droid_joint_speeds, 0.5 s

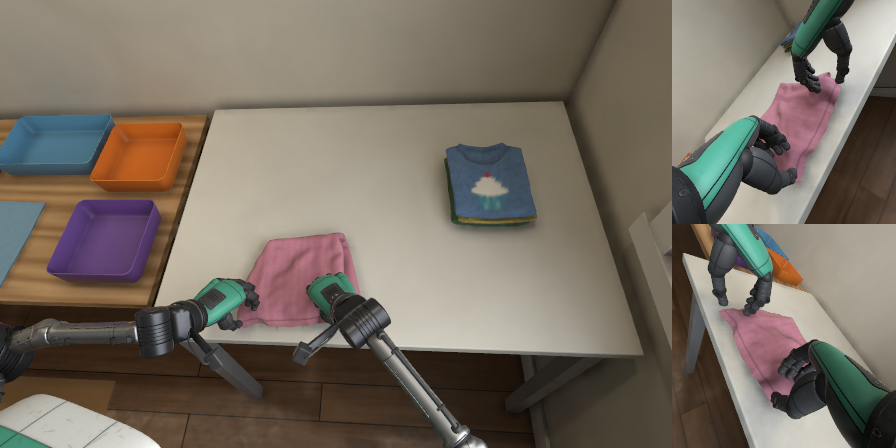R joints -34 96 63 125 94 -52 5, 526 -234 835, 8 6 -100, 80 59 10, 28, tips 15 26 124, 21 69 125, 4 69 125, -13 69 122, -28 71 109. L joints 106 27 -76 118 54 -80 60, 512 -70 838, 9 -5 -99, -86 50 -11, 28, tips 15 -26 125, 21 -68 126, 4 -69 126, -13 -69 121, -27 -71 109. Torso joints 81. Base. Camera 213 -348 1642, 54 11 -84, 7 -99 -9

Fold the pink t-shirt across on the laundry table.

[-0.07, -0.02, -0.11, 0.02, -0.12, 0.15, 0.00, 0.71, 0.000, 0.000, 0.000, 0.000, 0.000, 0.000, 0.000, 0.000, 0.000, 0.000, 0.000, 0.000, 0.000, 0.000, 0.000, -0.10, 0.01, -0.08, 0.02, -0.15, 0.06, 0.04, 0.71, 0.000, 0.000, 0.000, 0.000, 0.000, 0.000, 0.000, 0.000, 0.000, 0.000, 0.000, 0.000, 0.000, 0.000, 0.000, 0.000, 0.000, 0.000, 0.000]
